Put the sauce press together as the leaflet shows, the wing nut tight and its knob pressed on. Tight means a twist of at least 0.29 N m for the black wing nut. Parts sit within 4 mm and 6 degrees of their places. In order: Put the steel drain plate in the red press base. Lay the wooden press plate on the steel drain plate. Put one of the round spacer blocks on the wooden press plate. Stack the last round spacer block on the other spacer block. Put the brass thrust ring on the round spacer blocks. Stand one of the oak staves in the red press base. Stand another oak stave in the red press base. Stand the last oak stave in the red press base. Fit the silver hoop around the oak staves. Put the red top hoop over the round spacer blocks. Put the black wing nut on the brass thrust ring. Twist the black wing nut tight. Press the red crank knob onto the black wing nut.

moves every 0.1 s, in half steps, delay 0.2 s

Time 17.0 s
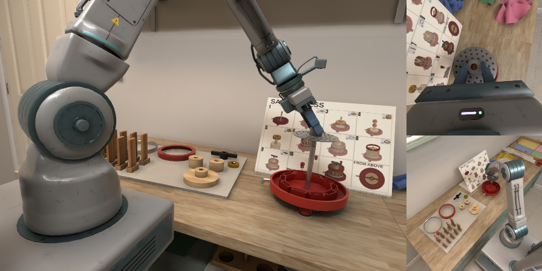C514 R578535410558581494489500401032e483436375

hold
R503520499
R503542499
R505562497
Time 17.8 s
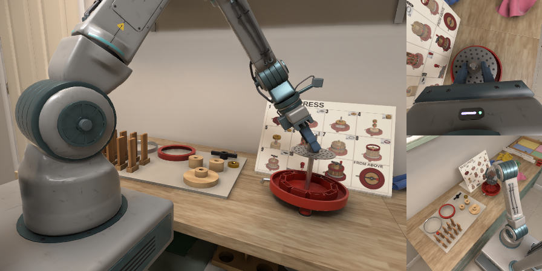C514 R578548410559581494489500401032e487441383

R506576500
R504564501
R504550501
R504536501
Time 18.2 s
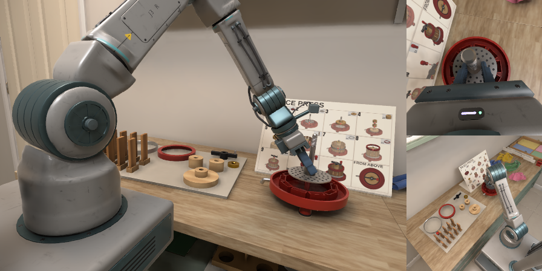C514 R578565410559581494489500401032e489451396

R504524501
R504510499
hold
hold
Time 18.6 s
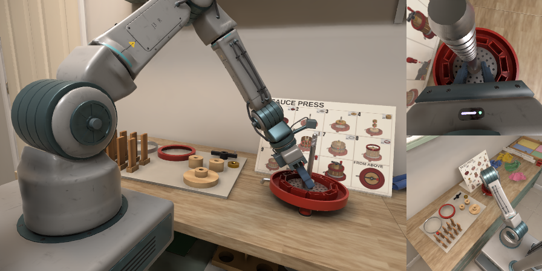C514 R578573410559581494489500401032e489458404

R500498500
hold
hold
hold
R500500500500500500514
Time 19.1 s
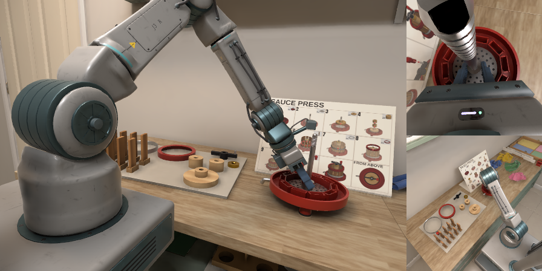C514 R578574410559581494489500401032e488458405

R500500500500500500512
hold
hold
R494494500
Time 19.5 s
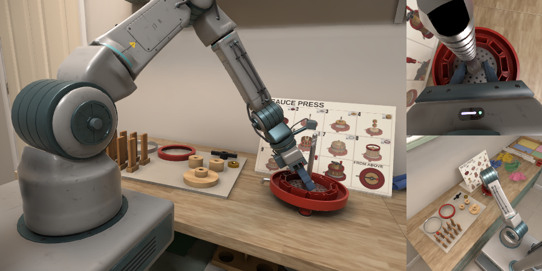C514 R578574410559581494489500401044e489458405

R480478502
R466464506
R453460507500496500500
R439466513500490500503
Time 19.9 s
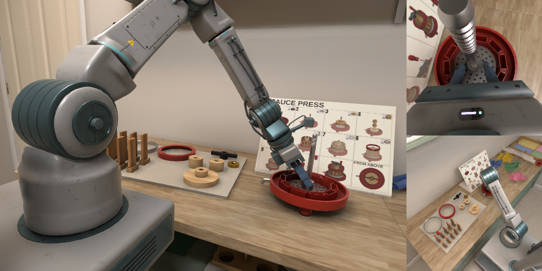C514 R575570411559581494489500401044e487456404

R418472523500482500500
R403478533500476500507
R394486538500474500500
R394494540500472500506e372512535
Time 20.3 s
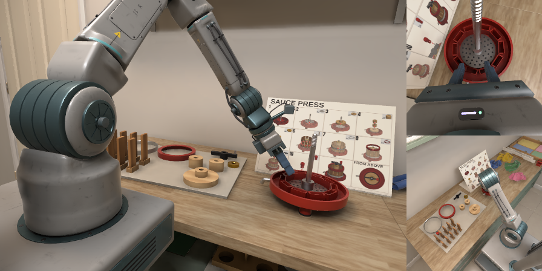C514 R560563415559581500499500400054e474449403

R396500539498472499500e380516525
R399504536500472500506e387520517
R397510531500472500500e386526512
R394518528500470500500e387532509
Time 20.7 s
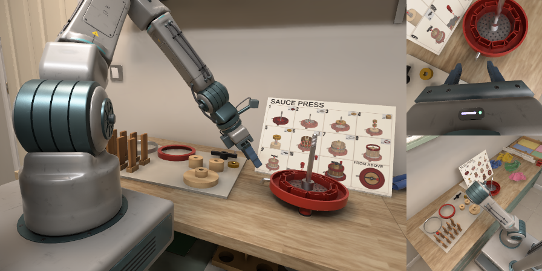C514 R538562423558581512520500402066e447450409

R394522526500470500500e392538502
R399522525500472500500e401534492
R406514521500476500500e417518478
R425508517500482500500e437508475
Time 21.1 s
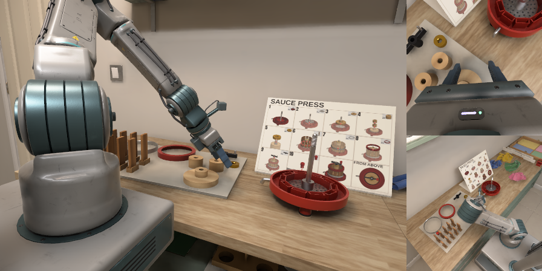C514 R515566429554581524541500409066e422457411

R453508509500490500500
R478508503
R492504499
hold
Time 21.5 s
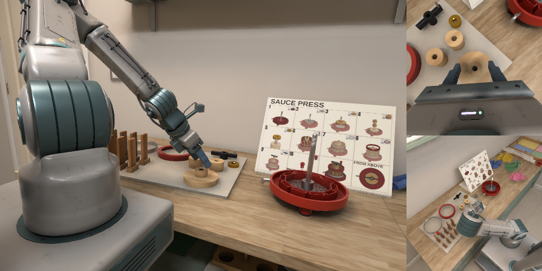C514 R501568432551580530551500414066e408460407

hold
R500500500
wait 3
R500520500
R502536501
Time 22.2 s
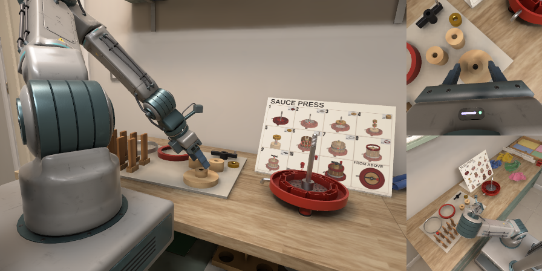C514 R500568432551580530551500414066e407461406

R505540504
R506532502
R504518499
hold
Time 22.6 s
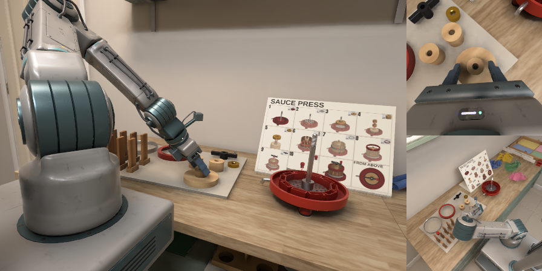C514 R501575432551580530551500414066e405469412

hold
R500500500500500500460
R500500500500500500460
R500500500500500500460
R500500500500500500460
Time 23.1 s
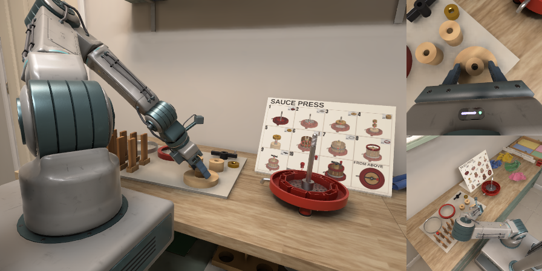C514 R501577432551580530551500414066e404472414

hold
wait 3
R504476499
R511452504500504500500e534428467
R529434514499512502500e566396455
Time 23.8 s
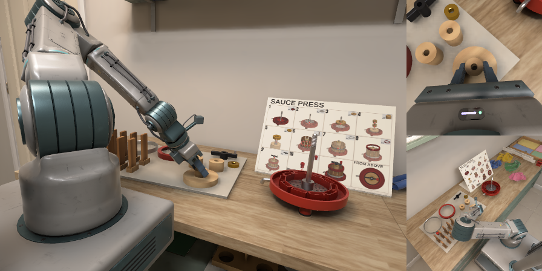C514 R501576432551580530551500414041e404472414

R550428527499518502500e596390448
R568430538500520500500e628396446
R578436539501518498500e649410445
R583438536501518498500e649430445
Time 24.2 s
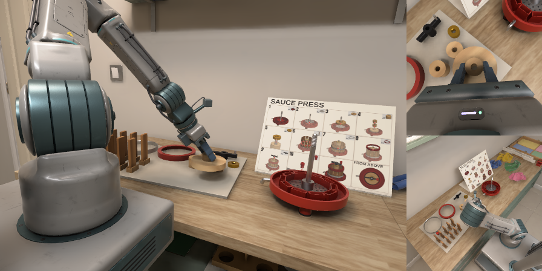C514 R509562436553581525542500409041e417453405

R587436531501518498500e629454450
R585436518500518500500e599474457
R587438506502518501500e575486464
R589438494502516501500e561490470
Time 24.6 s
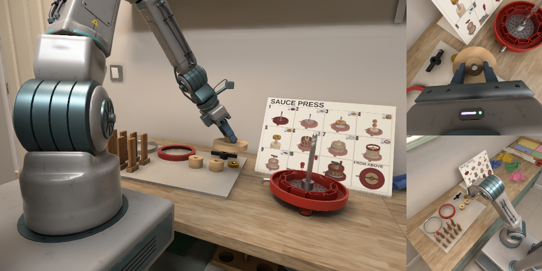C514 R527549444557580517529500404041e448437394

R589438486500516500500e551492475
R587438472500516500500e542494474
R586442459500514500500e535494472
R582448443501514498500
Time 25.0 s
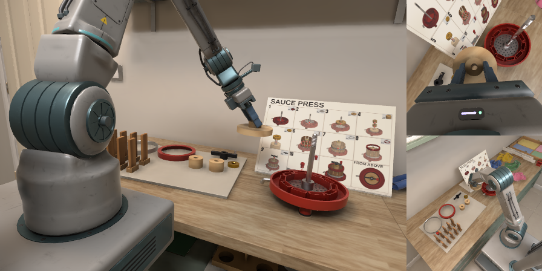C514 R546536442558581510517500401041e462435386

R580456432501514498500
R577470422500514500500
R576484414500512500500
R566500417501510498500e537498470
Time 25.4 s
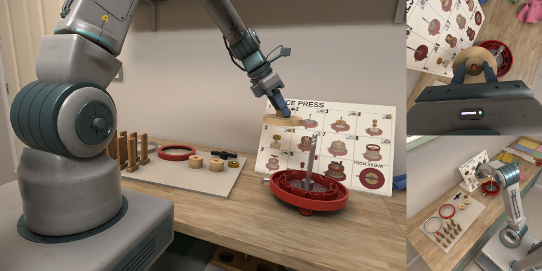C514 R564525429559581504506500400041e469433380

R551512422501508498500e534500475
R533514446500506500500
R518512472
R508508490
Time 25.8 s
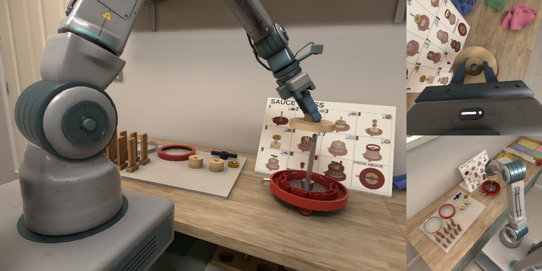C514 R577526411559580500499500400041e477433374

hold
hold
hold
hold
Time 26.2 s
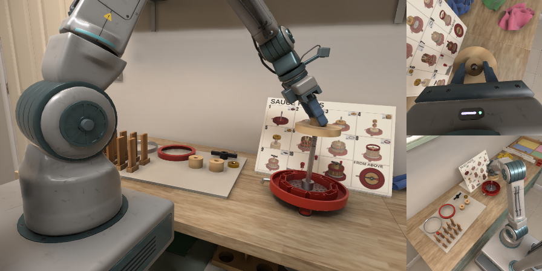C514 R578528409559581500499500400041e478433373

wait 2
R500500500
R499504502
R501508503
R501510503
R500508500
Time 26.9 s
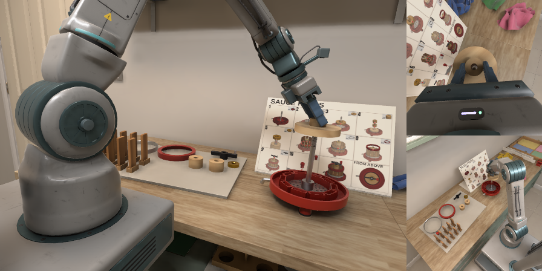C514 R578528410559581500499500400041e479433374

R500508500
R500508500
R500510500
R501510498
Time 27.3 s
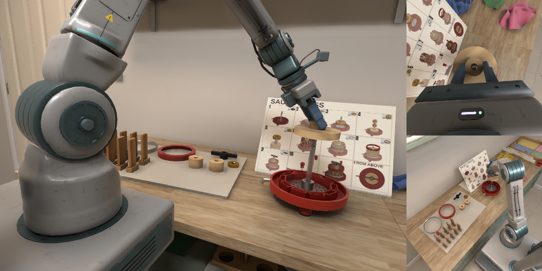C514 R578530410559581500499501400041e479434375

R501508498
R501506498498500499500
hold
hold
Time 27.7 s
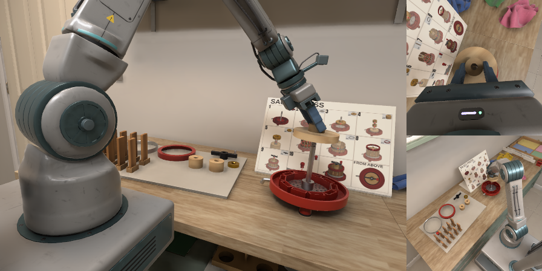C514 R578532410559581500499501400041e480435376

R501498496
hold
R501510496
R501534496
R501558496
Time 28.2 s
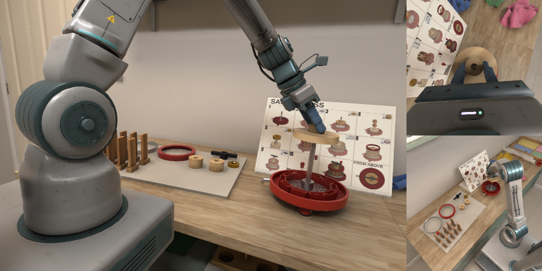C514 R578533410559581500499500400041e480435376

R499572497
R499576496e510536558
R501578496e511542563
R501574496
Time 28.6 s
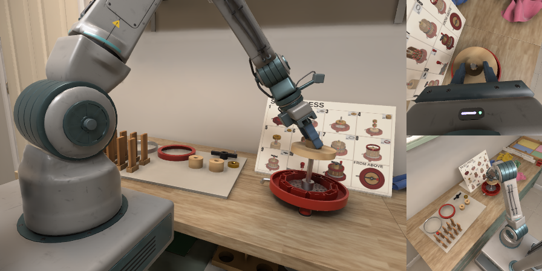C514 R578545410559580500499500400041e482439382

R501564498
R501550498
R503536497
R503522497
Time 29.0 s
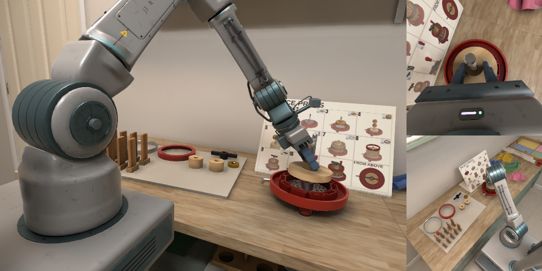C514 R578560410559581499499500400041e485448395

R501510496
hold
hold
R500500500500500500500
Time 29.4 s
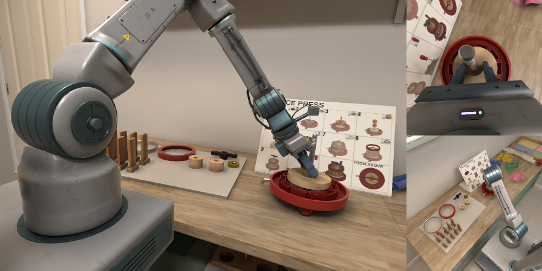C514 R578564410559580500499500400041e485451399

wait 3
R501500498500500500514
R501500498500500500512
hold
hold
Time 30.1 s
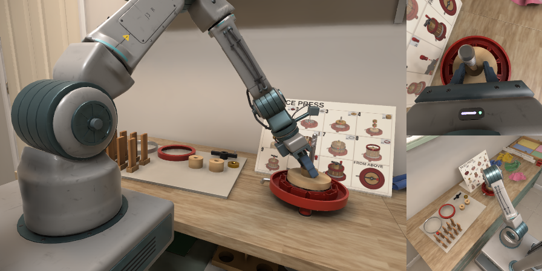C514 R578564410560580500499500400055e485451399

R496496501
R486482497
R473466497499500502508
R458448499
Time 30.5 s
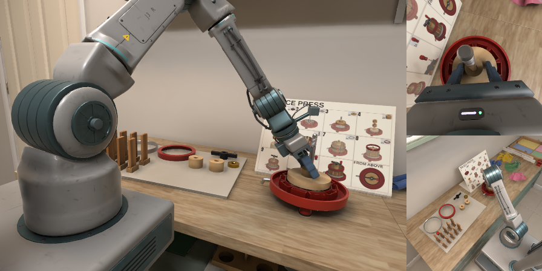C514 R578564410559580500499500400053e485451399

R451434500500500500511
R448430504
R453436501500500500506e450456454
R465448499e463468460
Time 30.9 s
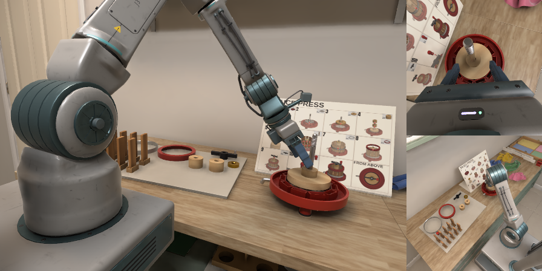C514 R570553410559581500499500400072e477442392

R477464501
R489482501
hold
hold
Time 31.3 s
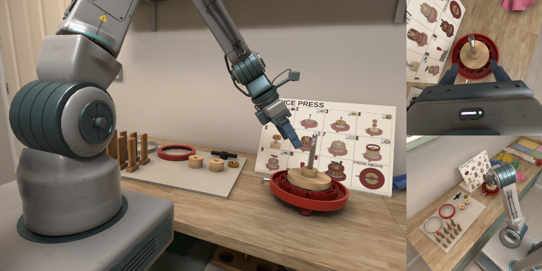C514 R562542410559581500499500400078e469434383

hold
hold
R501500503
R502500507503502499500
R502498513505502497500
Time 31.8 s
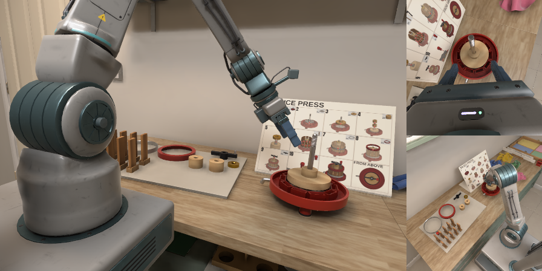C514 R562541410559581500499500400078e469434382

R502498520508500496500e502500501
R502498524509500497500e505500497
R502500530511502498500e504502501
R502500539516502497500e504504506
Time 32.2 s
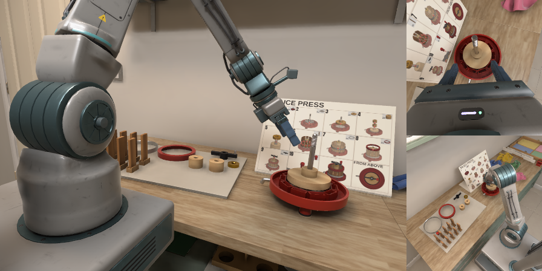C514 R562541413560580502499503400078e469434383

R500500544518500498500e504504506
R497500547520500498500e504504506
R492502554523500501500e504504508
R486504561524500504500e504506508
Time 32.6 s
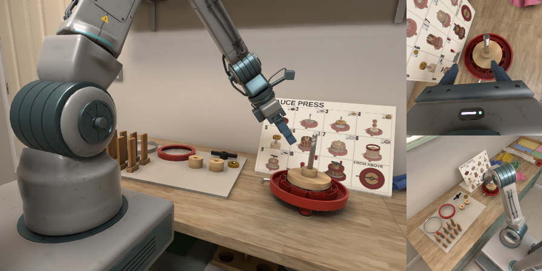C514 R562541420562578510498514401078e470435384

R481508563525500506500e506506508
R476508566527500509500e506506506
R469510566527500513500e506506508
R461512567526500517500
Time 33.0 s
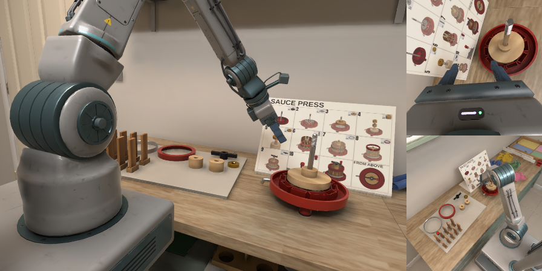C514 R559542433560576523497531405078e471436385

R455516565522498522500
R446518566521496526500e510506508
R441522562516494529500e509508511
R429526560509490530500e508510513
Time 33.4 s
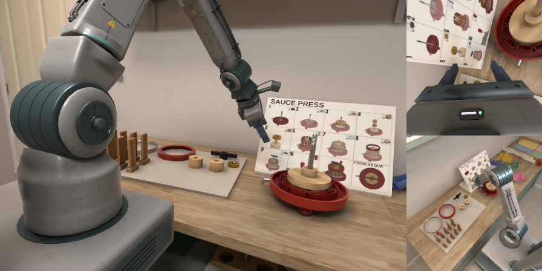C514 R551545447551578538492548412078e472438387

R423530554502486530500e513512513
R422532543497480528500e512512515
R424532531490474524500e514514515
R430532519483470520500e514514515
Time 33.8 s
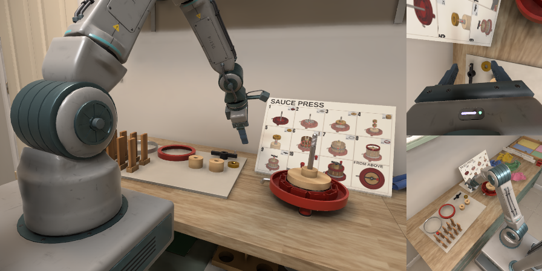C514 R537551460530583546488552415078e474440390

R439532507478468516500e514516515
R449530495475468511500e511516516
R460528488472468508500e511516516
R468524483473470504500e512514515
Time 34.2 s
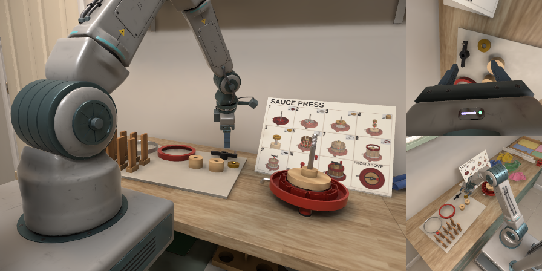C514 R521558465507591540499540408078e476443393

R480522478474474502500e511514512
R489516477475478498500e509512511
R492512478476480496500e507512511
R498510480480484497500e505510510
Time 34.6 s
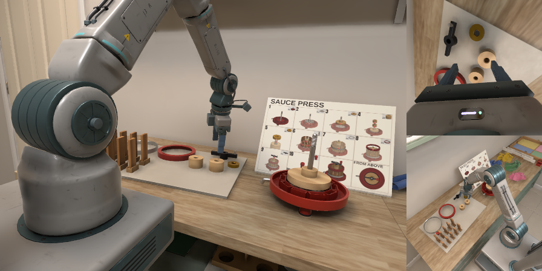C514 R514563462498598521519521404078e479446396

R502508482482488496500e506510508
R504504487487490496500e504506506
R504502489491492497500e503506505
R503502492492496497500e501504504
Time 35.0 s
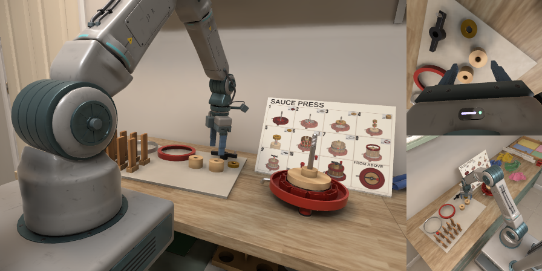C514 R514565457498600506531506405078e480448398

hold
hold
hold
R501516498500498500500
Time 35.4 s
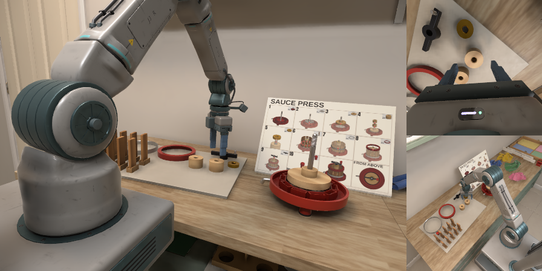C514 R514566456500600500535500406078e480449399

R501532496
R501540498
R499540497
R498538499
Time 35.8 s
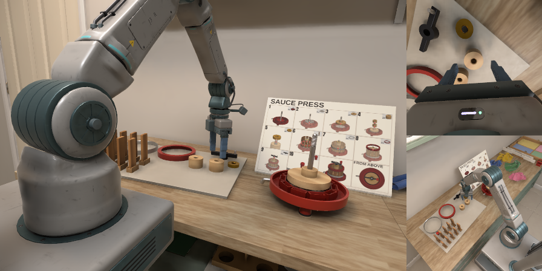C514 R514569455500600500535500406078e481450400

R500532500
R502518501
hold
hold
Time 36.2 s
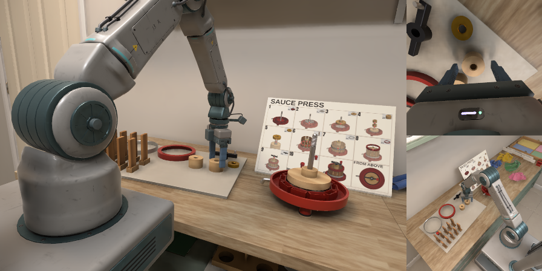C514 R514577455500600500535500406078e483454404

R500500500500500500460
R500500500500500500460
R500500500500500500460
R500500500500500500460
